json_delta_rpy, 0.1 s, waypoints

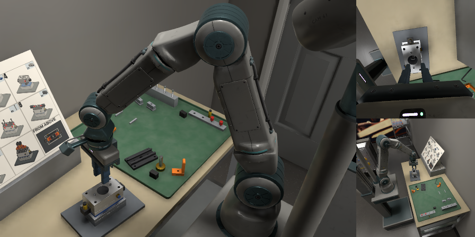R 433 162 146, 1 -1 -100, 98 -20 1, 26. Base. Camera -101 662 922, 41 -67 -62, -81 -58 8

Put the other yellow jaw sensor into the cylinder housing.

{"arm": {"position": {"x": -3.1, "y": -95.4, "z": -0.4}, "rotation": {"roll": -0.1, "pitch": 0.2, "yaw": -3.6}}, "base": {"forward": 0.1, "left": 0.0, "turn_left": 0.0}}
